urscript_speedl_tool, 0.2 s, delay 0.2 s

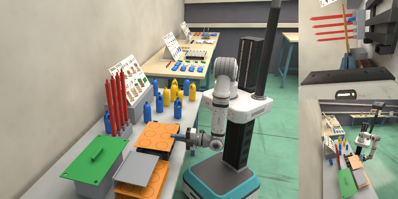R 95 702 985, -95 3 32, 3 100 -1, 2. Base. Camera 868, -2 43 90, 100 5 0

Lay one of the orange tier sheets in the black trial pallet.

speedl(in_tool([0.174, 0.053, 0.047, -0.06, -0.03, 0.03]), a=5)
rq_move(254)
set_base([0.000, 0.000, 0.00])
